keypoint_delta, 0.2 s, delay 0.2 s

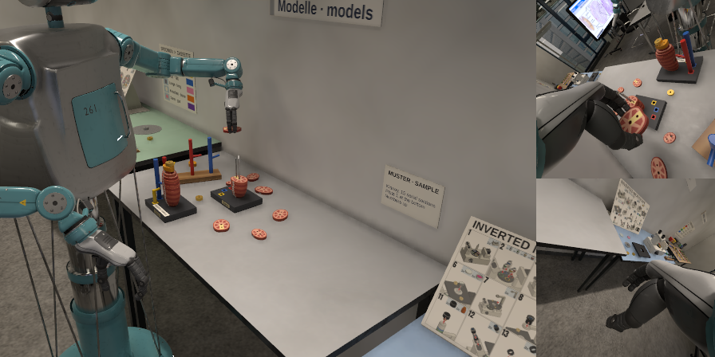R -301 599 777, 1 100 0, 97 -1 -25, 65, tips 15 7 125, 21 87 126, 4 87 125. L -134 516 1622, 0 100 0, -10 0 100, 48, tips 15 -13 124, 21 -77 125, 4 -76 125. Base. Camera 750, 0 41 91, 100 0 0

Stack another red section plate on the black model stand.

R500500500504500499495500501t500501500i500499500m500500500 L501495462516501483486500513t501486498i500509499m500504499
